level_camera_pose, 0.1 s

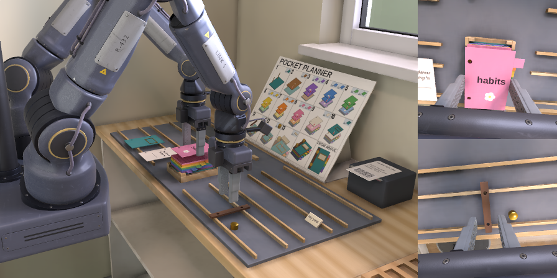R 47 481 943, 0 100 0, 48 0 -88, 33. L -39 464 1185, -1 100 0, 48 0 -88, 69. Base. Camera 552, 0 35 94, 100 -1 0
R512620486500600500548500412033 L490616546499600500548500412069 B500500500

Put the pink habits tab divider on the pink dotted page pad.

L490617546499600500548500412061
